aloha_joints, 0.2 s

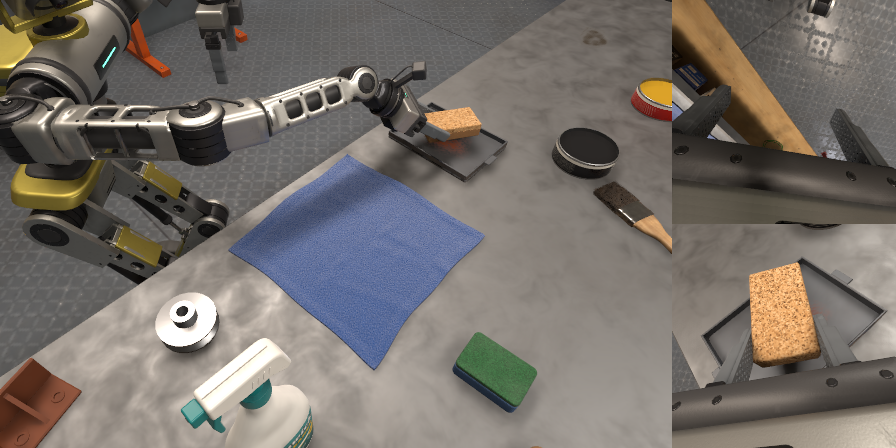R joints 93 9 -97 44 -114 39 38, 761 -64 54, 80 18 -57, 22 -98 1, 61. L joints 121 16 -87 98 122 -97 85, 342 4 159, 0 0 -100, 0 100 0, 110. Torso joints 297. Camera 563 -815 633, -1 64 -77, 100 0 -1
[2.115, 0.280, -1.511, 1.710, 2.121, -1.695, 1.481, 1.00, 1.620, 0.160, -1.685, 0.776, -1.992, 0.675, 0.656, 0.56, 0.297]

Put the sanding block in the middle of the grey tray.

[2.115, 0.281, -1.511, 1.710, 2.121, -1.694, 1.481, 1.00, 1.580, 0.138, -1.692, 0.736, -2.012, 0.634, 0.663, 0.50, 0.297]
